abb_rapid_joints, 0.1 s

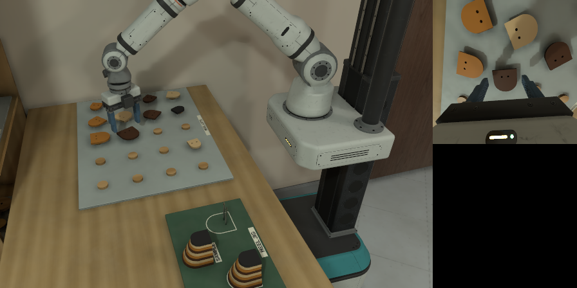R joints 7 43 89 0 48 -125, 657 -70 53, 0 0 -100, -88 -47 0, 74. Torso joints 455. Base. Camera 630 1005 709, -20 -79 -58, -97 25 0
MoveAbsJ [6.6,42.6,89.0,-0.1,48.2,-124.5], vmax, fine, tool0;
g_MoveTo 74.0;
Set_torso [455.0];
Set_base [0.0,0.0,0.0];

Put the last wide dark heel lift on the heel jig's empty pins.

MoveAbsJ [6.6,43.9,89.4,-0.1,46.6,-124.5], vmax, fine, tool0;
